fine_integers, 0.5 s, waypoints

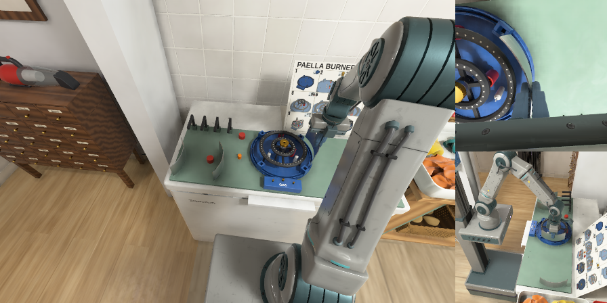R 514 -111 109, 0 0 -100, -1 -100 0, 3. Base. Camera -1 160 661, 62 8 -78, 13 -99 0
51427,-11096,10897,-31399,127,25,282,0,0,0

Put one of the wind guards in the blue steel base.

51382,-11196,10426,-31488,-6,-17,10,0,0,0
